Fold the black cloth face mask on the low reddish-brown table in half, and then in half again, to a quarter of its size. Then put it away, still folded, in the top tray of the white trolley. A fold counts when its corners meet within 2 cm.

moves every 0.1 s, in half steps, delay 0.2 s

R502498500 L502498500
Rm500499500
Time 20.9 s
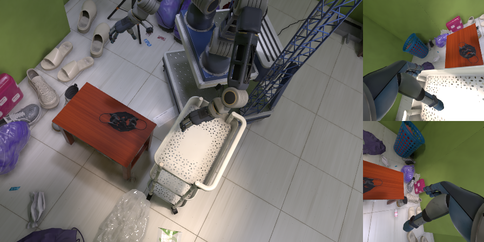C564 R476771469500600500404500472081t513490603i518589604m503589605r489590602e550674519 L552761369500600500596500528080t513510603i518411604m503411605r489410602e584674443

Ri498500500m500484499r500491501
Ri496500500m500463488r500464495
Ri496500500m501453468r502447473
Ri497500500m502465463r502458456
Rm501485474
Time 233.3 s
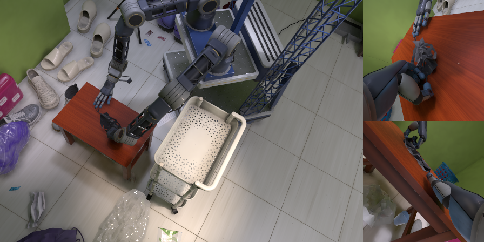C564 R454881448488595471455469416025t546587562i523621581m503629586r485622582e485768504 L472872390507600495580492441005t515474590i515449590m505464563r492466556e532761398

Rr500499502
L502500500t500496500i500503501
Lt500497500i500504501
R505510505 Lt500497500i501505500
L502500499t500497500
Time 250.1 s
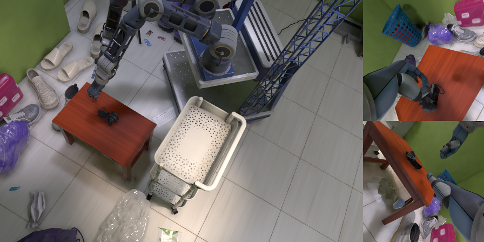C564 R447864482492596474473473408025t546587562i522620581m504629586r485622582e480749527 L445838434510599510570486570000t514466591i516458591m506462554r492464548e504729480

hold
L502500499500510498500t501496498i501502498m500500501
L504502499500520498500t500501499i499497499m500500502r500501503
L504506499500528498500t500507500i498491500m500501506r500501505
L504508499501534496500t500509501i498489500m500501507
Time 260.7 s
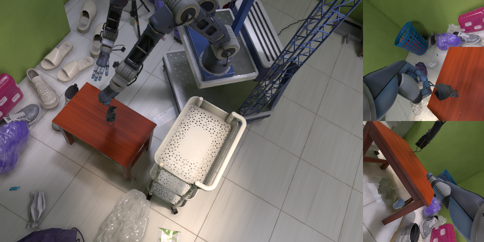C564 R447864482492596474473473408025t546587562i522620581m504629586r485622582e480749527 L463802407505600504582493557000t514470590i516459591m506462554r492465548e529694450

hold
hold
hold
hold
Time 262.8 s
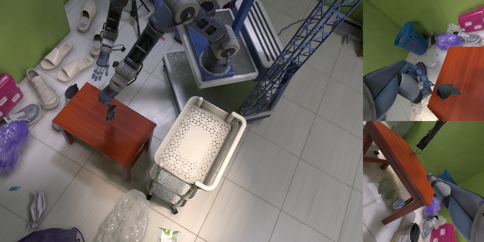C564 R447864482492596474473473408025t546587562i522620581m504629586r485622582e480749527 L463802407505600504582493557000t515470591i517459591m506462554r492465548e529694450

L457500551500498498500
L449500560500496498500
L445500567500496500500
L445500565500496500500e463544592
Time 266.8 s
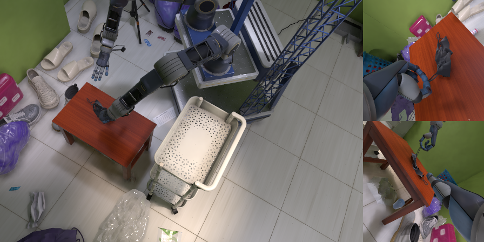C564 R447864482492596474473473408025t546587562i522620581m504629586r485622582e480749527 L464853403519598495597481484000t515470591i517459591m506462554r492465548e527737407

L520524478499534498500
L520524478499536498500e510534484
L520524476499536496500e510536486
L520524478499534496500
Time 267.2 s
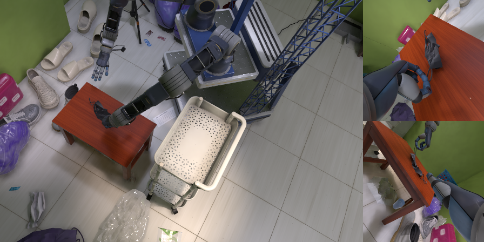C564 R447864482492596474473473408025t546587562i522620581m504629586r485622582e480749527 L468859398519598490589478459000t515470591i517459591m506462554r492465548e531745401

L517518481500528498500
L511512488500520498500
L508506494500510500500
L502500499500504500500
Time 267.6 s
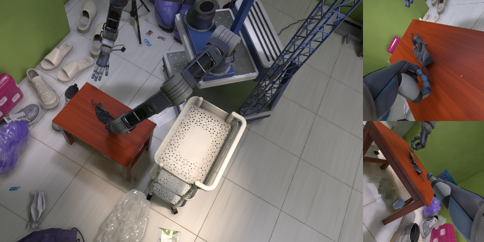C564 R447864482492596474473473408025t546587562i522620581m504629586r485622582e480749527 L472864394518597485576476440000t515470591i517459591m506462554r492465548e534752398

hold
hold
hold
hold
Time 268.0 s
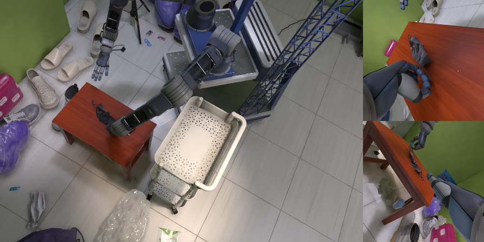C564 R447864482492596474473473408025t546587562i522620581m504629586r485622582e480749527 L472864393518597485574476437000t515470591i517459591m506462554r492465548e534753398

Rt509494504i498496505m500494506r500499501
Rt519473517i495487513m499464520r501483512
Rt512447532i493476519m500425508r503440516
Rt483428537i493474517m502420475r506418488
Rt452427525i496481510m502448460r506436459
Rt454452510
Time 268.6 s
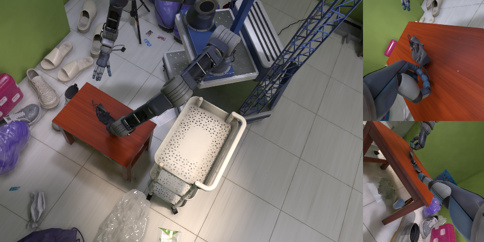C564 R447864482492596474473473408022t564552586i516603597m503570603r487580600e480749527 L472864393518597485574476437000t515470591i517459591m506462554r492465548e534753398

Rt471474499
Rm500499495
Rt496496498
Rt498502500i500497501
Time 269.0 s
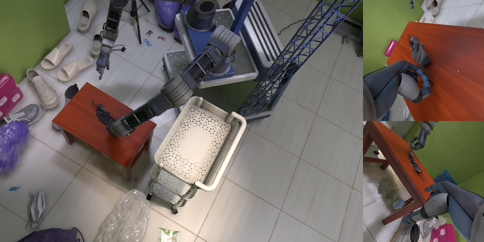C564 R447864482492596474473473408059t516492604i513589604m505537566r492534557e480749527 L472864393518597485574476437000t515470591i517459591m506462554r492465548e534753398

R498494491500506498500t499509499i499488497
R495490476503516497500t499514495i499483490
R491488461505524497500t500515488i500485487
R487486450507530496500t500511488i501490490
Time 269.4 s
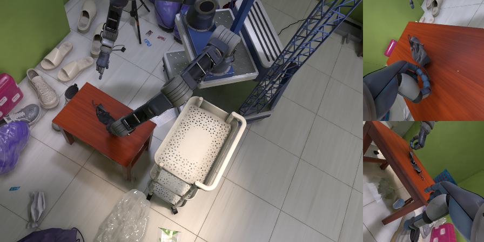C564 R447863481493596475469474409049t513496603i513580603m505536563r492534556e480748526 L472864393518597485574476437000t515470591i517459591m506462554r492465548e534753398

R486482445508534494500t500510492i501490496
R486480445508534494500t500510497i501490500
R487482443507534496500t501511499i500495500
R487482443507534496500t501509499i500495500
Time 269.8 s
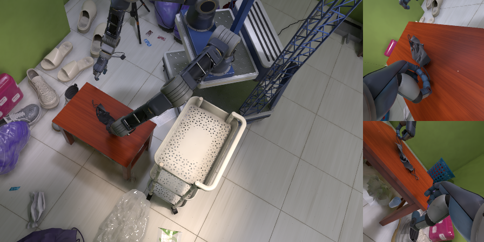C564 R444860470491598482448480417025t513512591i513564591m505536563r492534556e482743516 L472864393518597485574476437000t515470591i517459591m506462554r492465548e534753398

R484484445507534496500t500499499i500498499m500500499r500500499
R484482447507534496500t499494500i500499500
R484484445510534494500t500499500i500498500
R486488447510536494500t500503500
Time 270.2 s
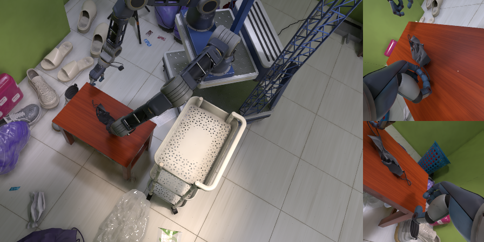C564 R440857458492599489428487432016t514519590i514558591m505536562r492534556e489740498 L472864393518597485574476437000t515470591i517459591m506462554r492465548e534753398

R490494454505536495500t501504500
R494504466503534495500
R496514474503534495500t500502499i500497499m500500499
R497518479503536497500t500501500i500499500m500500501
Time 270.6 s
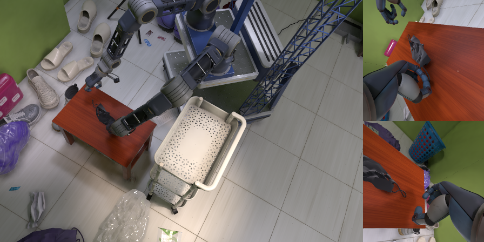C564 R438856447495600496412494453014t514520590i514557592m505536562r492534555e499741480 L472864393518597485574476437000t515470591i517459591m506462554r492465548e534753398

R498522481503536497500t500501499i500498499m501500500
R498522481503534497500t500501500i500501500m500500501
R499520485501530496500
R501514488500522498500
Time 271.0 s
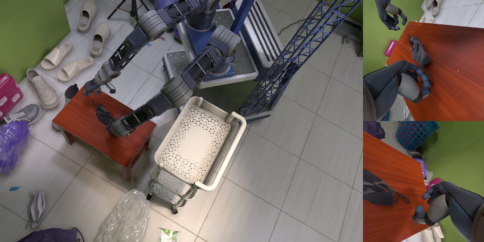C564 R437861443499600499402498478012t514522590i515555591m505536562r492534555e512752465 L472864393518597485574476437000t515470591i517459591m506462554r492465548e534753398

R499506494502512499500
R500502498
R502500500500502500500
R501498502
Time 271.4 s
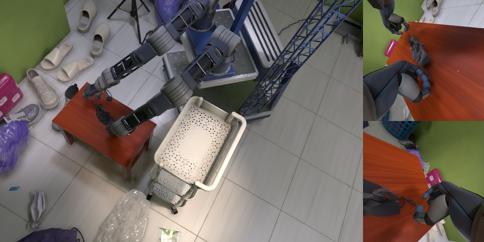C564 R437863440501600500400501492011t514523590i515556591m505536562r492534555e518759460 L472864393518597485574476437000t515470591i517459591m506462554r492465548e534753398

hold
R500502502
R500508500
R500514500500500502500
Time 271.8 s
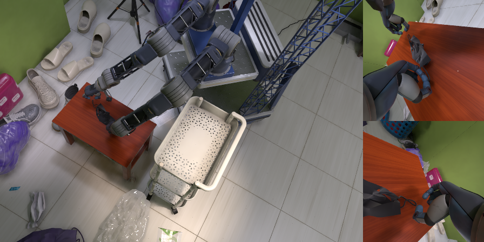C564 R437864440501600500400501492011t514523590i515556591m505536562r492534555e518759460 L472864393518597485574476437000t515470591i517459591m506462554r492465548e534753398

R500520500
R500522500
R500522500
R502518500
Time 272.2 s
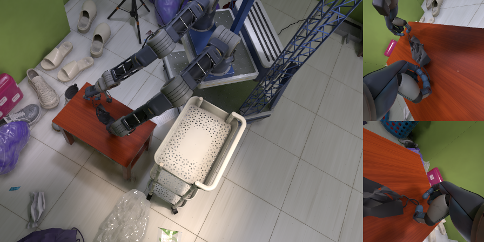C564 R437868440500600500400500492011t514523590i515556591m505536562r492534555e518764460 L472864393518597485574476437000t515470591i517459591m506462554r492465548e534753398

R502512499
R500506498
R500502500
hold
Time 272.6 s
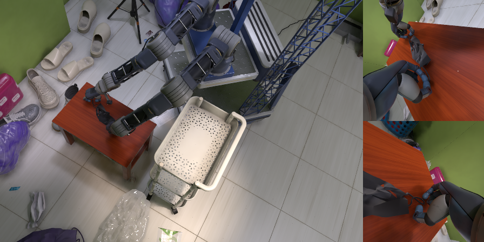C564 R437872440500600500400500492011t514523590i515556591m505536562r492534555e518767460 L472864393518597485574476437000t515470591i517459591m506462554r492465548e534753398

hold
Rt500504500i500496500
hold
Ri500496500
Rt501502500i501495500
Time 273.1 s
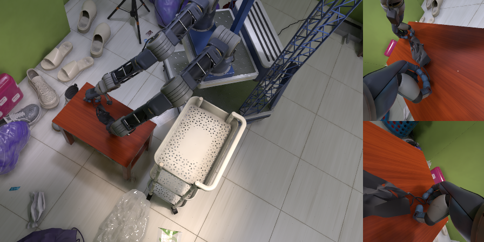C564 R437872440500600500400500492007t514525590i515554591m505536562r492534555e518768460 L472864393518597485574476437000t515470591i517459591m506462554r492465548e534753398

Rt501502500
Ri500495500
Rt500497500i500495500
Ri500495500
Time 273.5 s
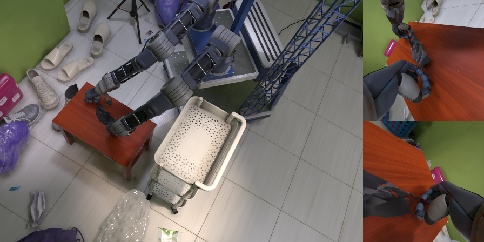C564 R437872440500600500400500492002t515528590i515549591m505536562r492534555e518768460 L472864393518597485574476437000t515470591i517459591m506462554r492465548e534753398

Ri501495500
Rt500501500i500499499
Rt500501500i500499500
Rt500504500i500498500
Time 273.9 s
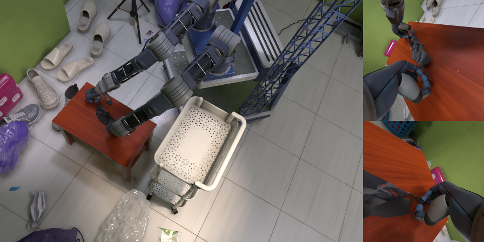C564 R437872440500600500400500492002t515525590i516544591m505536562r492534555e518768460 L472864393518597485574476437000t515470591i517459591m506462554r492465548e534753398

Rt500505500
Rt500505500
Rt500505500i501496498
Rt500505500
hold
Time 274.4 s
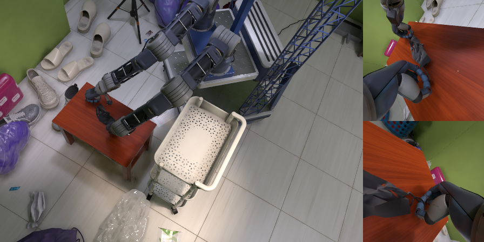C564 R437872440500600500400500492000t515530590i516542592m505536562r492534555e518768460 L472864393518597485574476437000t515470591i517459591m506462554r492465548e534753398

Rt500505500i500497499
Rt500502499i500498499
Rt500504497i501495496m500500498r500500499
Rt501507496i502493495m500500497r500500497
Rt501507496
Rm500500497
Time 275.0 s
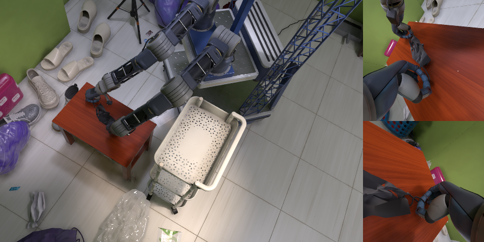C564 R437872440500600500400500492000t515532591i516542592m505536561r492534554e518768460 L472864393518597485574476437000t515470591i517459591m506462554r492465548e534753398

Rr500500498
Rm500500497r500500498
Rr500500498
Rm500500497r500500498
Rr500500498
R499492504m500500498r500500498
R497486505m500501498r499501498
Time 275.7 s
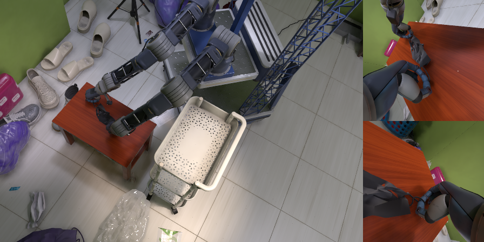C564 R437872440500600500400500492000t515532591i516542592m505536556r492534550e518768460 L472864393518597485574476437000t515470591i517459591m506462554r492465548e534753398

R497482505500498500500
R496482507
R494482507m500501499r500501499
R494482507
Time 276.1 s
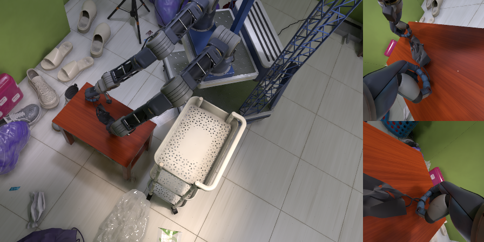C564 R436869441500600500400500492000t515532591i516542592m505537553r491535547e516764461 L472864393518597485574476437000t515470591i517459591m506462554r492465548e534753398

R494484509
R492484508r500501500
R492486508
R494488509
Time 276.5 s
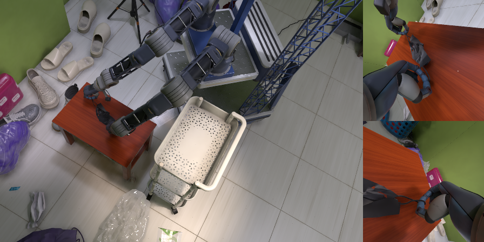C564 R434866442500600500400500492000t515532591i516542592m505538553r491536547e515761462 L472864393518597485574476437000t515470591i517459591m506462554r492465548e534753398

R496490507
R497490505
hold
hold
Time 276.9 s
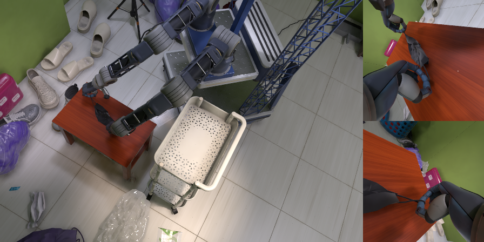C564 R433864444500600500400500491000t515532591i516542592m505538553r491537547e514759463 L472864393518597485574476437000t515470591i517459591m506462554r492465548e534753398

hold
hold
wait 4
R500488502 L502488500
R499478504 L502478500
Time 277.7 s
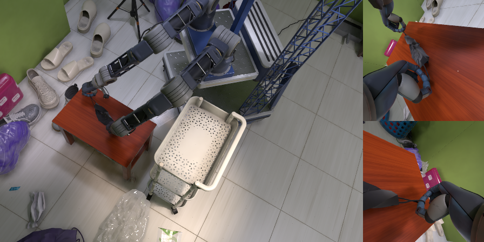C564 R433864444500600500400500492000t515532591i516542592m505538553r491537547e514758463 L472864393518597485574476437000t515470591i517459591m506462554r492465548e534753398

R497470503 L500468502
R497466503 L500464502
R497464505 L500462502
R499464506 L500462502
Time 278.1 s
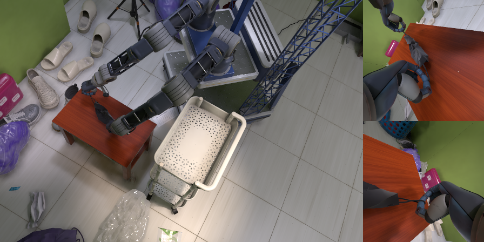C564 R432859444500600500400500492000t515532591i516542592m505538553r491537547e513753464 L472859393518597484574476437000t515470591i517459591m506462554r492465548e535748398

R499470504 L501468502
R499478504 L502476500
R500488502
L500494500
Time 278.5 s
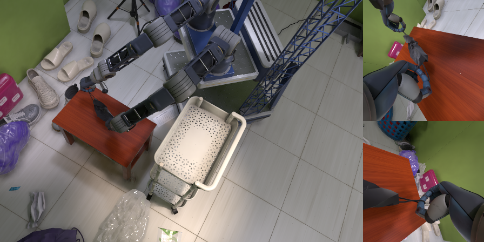C564 R432853445500600500400500492000t515532591i516542592m505538553r491537547e513748464 L473852393518597485574476437000t515470591i517459591m506462554r492465548e536742398

hold
R500498502
hold
hold
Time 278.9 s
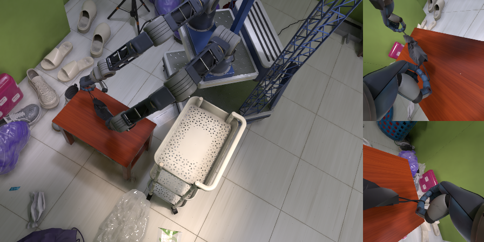C564 R432852445500600500400500492000t515532591i516542592m505538553r491537547e513747464 L472851393518597485574476437000t515470591i517459591m506462554r492465548e536742398

hold
hold
hold
hold
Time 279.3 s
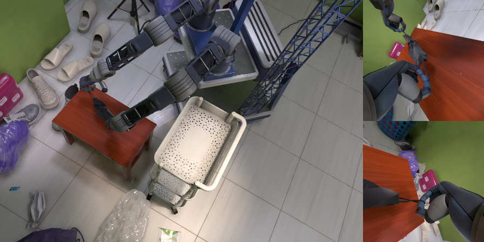C564 R432852446500600500400500492000t515532591i516542592m505538553r491537547e513747465 L472852393518597485574476437000t515470591i517459591m506462554r492465548e536742398

hold
R504512501 L501512504500500502500
R507526504 L504526509501500502500
R509540504 L505538514503500503500
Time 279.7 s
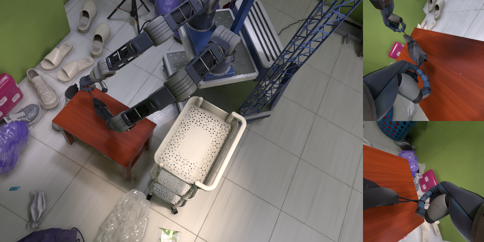C564 R432852446500600500400500492000t515532591i516542592m505538553r491537547e513748464 L472852393518597484574476437000t515470591i517459591m506462554r492465548e536743398

R509546506 L504544515503500505500
R509550506500502500500 L504550515503500505500
R509550504 L505548514503500505500
R502540492 L496540507503500505500
